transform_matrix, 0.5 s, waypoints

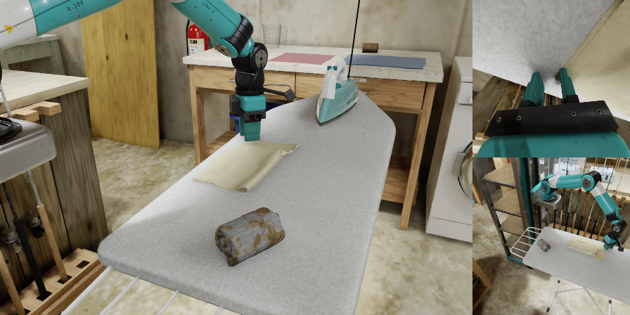R 761 -307 893, 0 0 -100, -76 -64 0, 30. Camera -63 -659 1231, 82 39 -41, 42 -91 -2
matrix: 0.644 -0.765 -0.004 0.761 -0.765 -0.644 0.000 -0.307 -0.003 0.003 -1.000 0.893; gripper: 0.030

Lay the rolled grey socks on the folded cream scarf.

matrix: 0.644 -0.765 -0.003 0.724 -0.765 -0.644 0.002 -0.323 -0.003 0.001 -1.000 0.939; gripper: 0.086
